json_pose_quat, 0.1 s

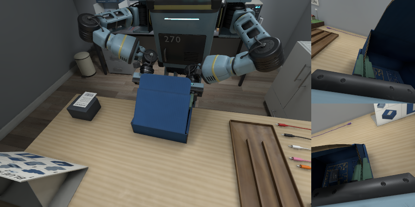R 489 -118 127, 82 0 -57, -2 -100 -4, 2. L 481 105 122, 98 5 -21, 6 -100 4, 2. Base. Camera 962 130 602, -67 -25 -70, -29 96 -7
{"right": {"position": [0.489, -0.118, 0.127], "rotation": [0.012, -0.886, 0.018, -0.464], "gripper": 0.002}, "left": {"position": [0.481, 0.105, 0.122], "rotation": [0.003, -0.776, -0.034, -0.629], "gripper": 0.002}, "base": [0.000, 0.000, 0.000]}

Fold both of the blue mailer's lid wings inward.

{"right": {"position": [0.489, -0.118, 0.126], "rotation": [0.010, -0.887, 0.017, -0.462], "gripper": 0.003}, "left": {"rotation": [0.004, -0.777, -0.034, -0.629], "gripper": 0.003}}
